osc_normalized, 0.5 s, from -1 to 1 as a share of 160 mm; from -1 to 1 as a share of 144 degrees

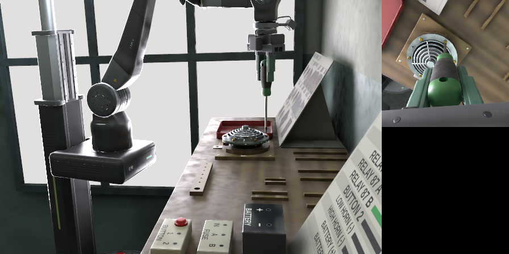R 623 -42 228, 0 0 -100, 79 -61 0, 31. Base. Camera 893 -1253 378, -38 90 -23, 93 38 -4

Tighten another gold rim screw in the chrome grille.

[0.027, -0.001, 0.002, -0.001, 0.000, 0.414, 0.61, 0.000, 0.000, 0.000]
